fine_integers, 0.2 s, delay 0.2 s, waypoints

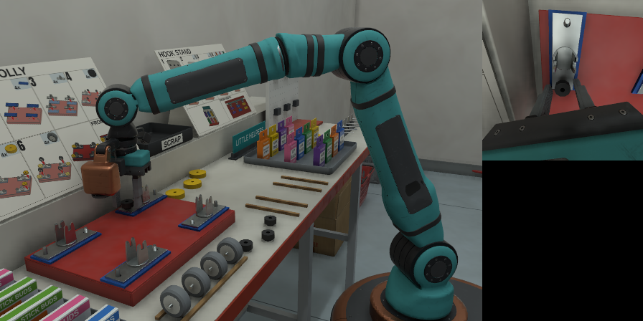R 684 457 56, 0 1 -100, -97 -26 0, 41. Base. Camera 37 1196 447, 41 -86 -30, -90 -43 -2
68358,45746,5643,-24840,19135,55,4102,0,0,0

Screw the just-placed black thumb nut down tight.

68371,45799,5675,-31019,4844,90,3415,1,-1,1
